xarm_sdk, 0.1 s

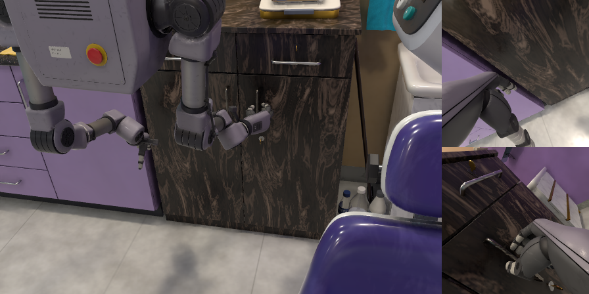R 577 -207 696, 95 31 -8, 31 -95 0, 24, tips 15 28 124, 22 67 125, 5 67 126, -11 40 66, -27 38 59. L 385 197 543, 3 16 -99, -96 -26 -7, 96, tips 15 12 123, 26 -105 124, 5 -106 125, -16 -106 122, -40 -102 103. Base. Camera -777 -563 1468, 78 29 -56, 31 -95 -6
right.set_servo_cartesian([577.0, -207.1, 696.4, -177.6, -85.2, 16.0])
right.set_gripper_position(216)
right.move_thumb(14.9, 27.6, 124.4)
right.move_index(22.3, 66.9, 125.2)
right.move_middle(5.0, 67.1, 125.7)
right.move_ring(-11.3, 40.1, 66.2)
right.move_little(-27.1, 37.9, 59.5)
left.set_servo_cartesian([384.5, 197.0, 542.7, -176.1, 8.3, -74.1])
left.set_gripper_position(850)
left.move_thumb(15.0, 12.0, 123.1)
left.move_index(25.9, -105.4, 124.4)
left.move_middle(5.0, -106.2, 125.3)
left.move_ring(-16.1, -106.3, 121.7)
left.move_little(-39.7, -102.0, 103.2)
base.move(0.0, 0.0, 0.0)

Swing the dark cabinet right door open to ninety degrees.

right.set_servo_cartesian([578.0, -205.4, 696.3, -181.3, -84.8, 19.6])
right.set_gripper_position(194)
right.move_thumb(14.9, 30.6, 124.4)
right.move_index(22.3, 65.9, 125.2)
right.move_middle(5.0, 64.1, 125.7)
right.move_ring(-11.3, 40.0, 66.5)
right.move_little(-27.1, 37.9, 59.6)
left.set_servo_cartesian([384.3, 197.0, 542.8, -176.1, 8.3, -74.1])
